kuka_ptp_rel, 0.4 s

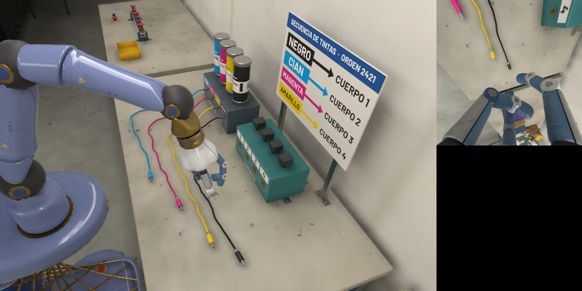R joints 0 15 -26 94 3 55 14, 526 -207 1080, 24 -20 -95, 73 -60 31, 34, tips 0 28 102, 20 12 146, -20 12 146. Torso joints 505. Camera 376 -669 1673, 25 69 -68, 94 -33 1

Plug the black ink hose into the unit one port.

PTP_REL {A1 -4.12, A2 13.89, A3 -7.03, A4 -4.55, A5 -2.59, A6 -4.69, A7 30.46}
GRIP(33.3)
